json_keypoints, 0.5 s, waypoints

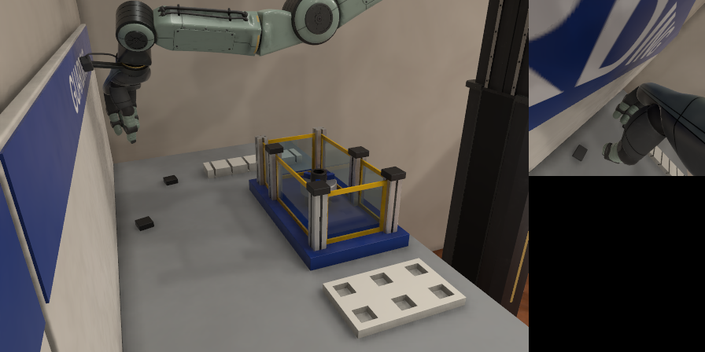R 845 -86 252, 0 -1 -100, 35 -94 1, 53, tips 20 20 149, 27 92 150, 5 92 150, -16 93 145. Base. Camera 742 873 532, -20 -89 -41, -97 23 -4
{"arm": {"points": [845.0, -84.8, 371.9, 832.5, -51.9, 251.5, 858.1, -120.1, 252.3], "thumb": [19.6, 19.9, 148.7], "index": [27.3, 91.9, 150.2], "middle": [5.3, 92.0, 149.8], "ring": [-16.0, 92.6, 145.4]}, "base": [0.0, 0.0, 0.000]}

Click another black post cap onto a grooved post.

{"arm": {"points": [845.1, -85.0, 249.6, 832.7, -52.1, 129.3, 858.4, -120.3, 130.0], "thumb": [19.5, 20.1, 148.6], "index": [27.2, 91.8, 149.9], "middle": [5.3, 92.4, 150.3], "ring": [-16.0, 92.0, 145.3]}, "base": [0.1, 0.0, 0.000]}
